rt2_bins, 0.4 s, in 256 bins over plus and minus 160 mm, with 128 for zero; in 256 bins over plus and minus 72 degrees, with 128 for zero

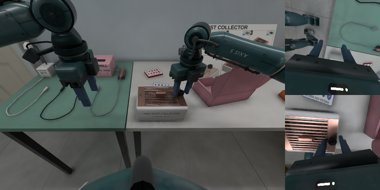R 466 -156 97, 0 0 -100, 29 -96 0, 41. L 378 161 161, 0 0 -100, 100 1 0, 60. Base. Head 0 42. Camera 113 0 399, 74 0 -67, 0 -100 0

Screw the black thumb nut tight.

0 128 128 128 128 128 219 160 128 128 128 128 128 128 115 128 128 128 128 128
